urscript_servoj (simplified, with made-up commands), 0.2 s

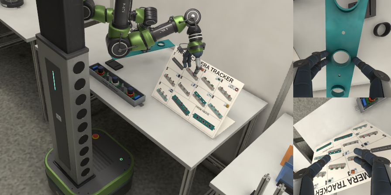R joints 32 -13 128 -41 -103 -114, 291 -436 273, 0 0 -100, 39 92 0, 57, tips 0 -38 145, 12 37 147, -12 36 146. L joints -42 5 87 -38 -106 -71, 415 7 140, 2 -1 -100, 30 95 -1, 59, tips 0 34 145, 12 -41 147, -12 -41 147. Torso joints 816. Base. Camera -795 -1145 1123, 58 52 -63, 71 -70 8
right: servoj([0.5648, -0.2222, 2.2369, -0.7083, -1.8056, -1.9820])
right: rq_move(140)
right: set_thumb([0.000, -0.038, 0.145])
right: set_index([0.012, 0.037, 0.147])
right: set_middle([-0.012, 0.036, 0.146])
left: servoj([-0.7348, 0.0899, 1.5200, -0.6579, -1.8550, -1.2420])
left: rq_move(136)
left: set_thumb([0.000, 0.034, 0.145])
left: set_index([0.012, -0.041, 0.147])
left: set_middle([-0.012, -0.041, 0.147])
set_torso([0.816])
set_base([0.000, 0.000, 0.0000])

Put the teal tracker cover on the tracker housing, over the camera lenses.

right: servoj([0.5650, -0.2234, 2.2379, -0.7081, -1.8051, -1.9817])
right: rq_move(139)
right: set_thumb([0.000, -0.037, 0.145])
left: servoj([-0.7718, 0.0070, 1.6274, -0.5663, -1.9224, -0.9626])
left: rq_move(165)
left: set_thumb([0.000, -0.002, 0.131])
left: set_index([0.012, -0.010, 0.140])
left: set_middle([-0.012, -0.010, 0.139])
